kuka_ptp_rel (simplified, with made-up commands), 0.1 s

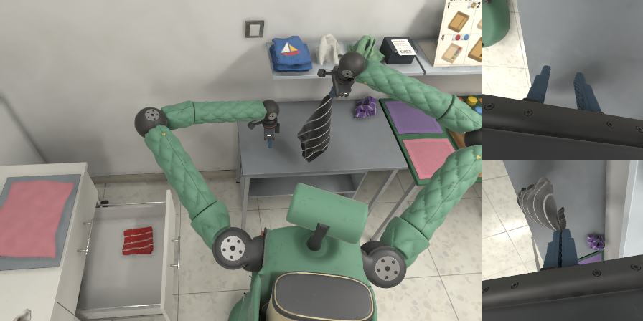R joints 126 39 -92 107 -75 90 -33, 702 -86 1169, 33 7 -94, 92 20 34, 2. L joints 115 44 -113 115 106 -72 -23, 691 134 852, 0 -11 -99, 100 1 0, 37. Torso joints 455. Base. Camera -408 204 2120, 61 3 -79, 10 -99 3

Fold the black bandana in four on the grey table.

R: PTP_REL {A1 -0.40, A2 -0.02, A3 0.41, A4 -0.36, A5 0.50, A6 0.14, A7 -2.51}
R: GRIP(1.8)
L: PTP_REL {A1 -0.39, A2 1.27, A3 0.65, A4 0.32, A5 0.30, A6 1.19, A7 -0.47}
